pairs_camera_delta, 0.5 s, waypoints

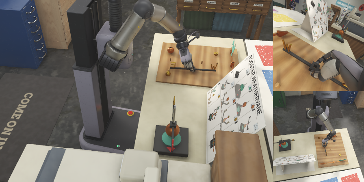R 292 -119 1560, 44 71 55, -16 67 -73, 12, tips 13 21 104, 14 54 105, 6 37 53, -8 35 48. Base. Camera 1799, -1 -74 -67

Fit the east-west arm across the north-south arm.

position x=-4 y=-32 z=-84 grip=-12 thumb thumb_x=+2 thumb_y=+18 thumb_z=-5 index index_x=+2 index_y=-17 index_z=-6 middle middle_x=+0 middle_y=+0 middle_z=-1 ring ring_x=+0 ring_y=+0 ring_z=-1 | base forward=+0 left=+0 turn_left=+0.0
